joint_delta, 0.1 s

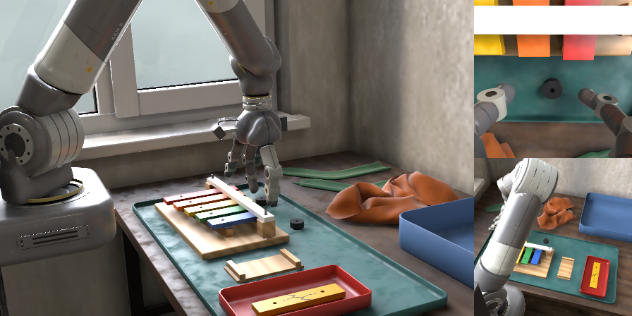R joints 41 32 62 120 -54 59 -61, 501 83 802, 0 0 -100, 2 100 0, 77, tips 0 -59 176, 30 123 159, 0 41 178, -30 125 157. Torso joints 605. Camera 22 -1067 1197, 34 91 -25, 93 -36 -5

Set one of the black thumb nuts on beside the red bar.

R491508488504491486513482t500510500i500502499m500491500r500500500
